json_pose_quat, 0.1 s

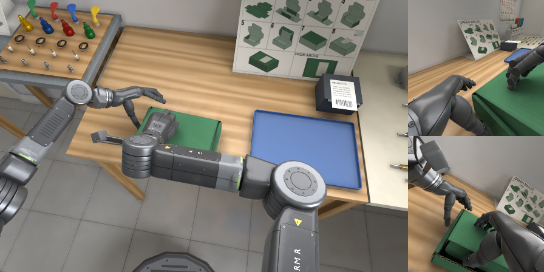R 538 5 900, 18 12 -98, 96 -24 15, 76, tips 15 1 125, 21 88 125, 4 96 125, -12 93 122, -27 87 109. L 640 49 853, -21 -51 -83, -81 56 -14, 96, tips 15 12 123, 21 -105 125, 4 -107 126, -13 -107 122, -28 -104 103. Base. Camera 213 -151 1528, 46 3 -89, 4 -100 -1
{"right": {"position": [0.538, 0.005, 0.900], "rotation": [0.007, 0.780, 0.617, 0.109], "gripper": 0.076, "thumb": [0.015, 0.001, 0.125], "index": [0.021, 0.088, 0.125], "middle": [0.004, 0.096, 0.125], "ring": [-0.012, 0.093, 0.122], "little": [-0.027, 0.087, 0.109]}, "left": {"position": [0.640, 0.049, 0.853], "rotation": [0.219, 0.426, -0.856, 0.192], "gripper": 0.096, "thumb": [0.015, 0.012, 0.123], "index": [0.021, -0.105, 0.125], "middle": [0.004, -0.107, 0.126], "ring": [-0.013, -0.107, 0.122], "little": [-0.028, -0.104, 0.103]}, "base": [0.000, 0.000, 0.000]}

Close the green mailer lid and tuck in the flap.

{"right": {"position": [0.537, 0.005, 0.896], "rotation": [0.000, 0.781, 0.616, 0.104], "gripper": 0.062, "thumb": [0.015, 0.002, 0.125], "index": [0.021, 0.087, 0.125], "middle": [0.005, 0.089, 0.125], "ring": [-0.012, 0.092, 0.122], "little": [-0.027, 0.088, 0.109]}, "left": {"thumb": [0.015, 0.013, 0.123], "index": [0.021, -0.106, 0.124], "little": [-0.028, -0.105, 0.102]}}
